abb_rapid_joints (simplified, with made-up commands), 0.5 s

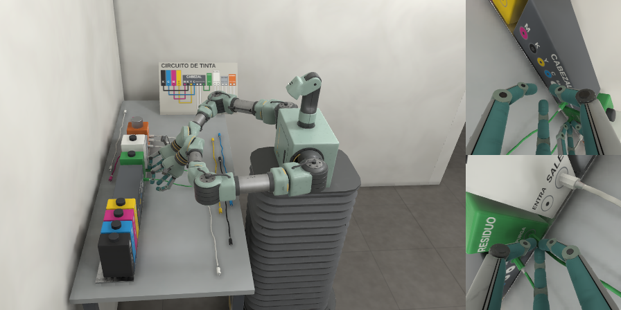R joints 80 44 -94 107 62 -79 -83, 628 -218 56, 66 0 -75, -75 0 -66, 10, tips 0 -22 147, 8 -5 145, -6 -4 144. L joints 86 9 -91 96 79 -106 -58, 603 -34 114, 64 0 -76, 76 -1 64, 24, tips 0 20 147, 18 -10 146, -18 -10 147. Torso joints 344. Base. Camera 475 1329 1181, -11 -82 -56, -99 10 4
T_ROB_R: MoveAbsJ [80.5,43.9,-94.0,106.5,62.0,-78.6,-82.6], v10, fine, tool0;
T_ROB_R: g_MoveTo 9.6;
T_ROB_R: Set_thumb [0.0,-21.7,147.1];
T_ROB_R: Set_index [8.1,-5.0,145.4];
T_ROB_R: Set_middle [-5.9,-4.1,144.4];
T_ROB_L: MoveAbsJ [86.4,8.8,-91.1,96.2,79.5,-105.8,-58.0], v10, fine, tool0;
T_ROB_L: g_MoveTo 24.0;
T_ROB_L: Set_thumb [0.0,19.5,146.6];
T_ROB_L: Set_index [17.5,-10.0,146.4];
T_ROB_L: Set_middle [-17.7,-10.0,146.6];
Set_torso [344.0];
Set_base [0.0,0.0,0.0];

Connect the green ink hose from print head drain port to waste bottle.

T_ROB_R: MoveAbsJ [78.5,43.7,-93.4,105.8,55.2,-76.7,-81.5], v20, fine, tool0;
T_ROB_R: g_MoveTo 13.7;
T_ROB_R: Set_thumb [0.0,-21.5,147.1];
T_ROB_R: Set_index [-5.7,-10.1,137.9];
T_ROB_R: Set_middle [7.1,-9.1,136.0];
T_ROB_L: MoveAbsJ [86.2,8.8,-91.0,95.6,79.3,-105.5,-58.6], v10, fine, tool0;
T_ROB_L: Set_thumb [0.0,19.6,146.2];
T_ROB_L: Set_index [17.4,-10.1,146.2];
T_ROB_L: Set_middle [-17.6,-9.9,146.6];
Set_base [0.1,0.0,0.0];
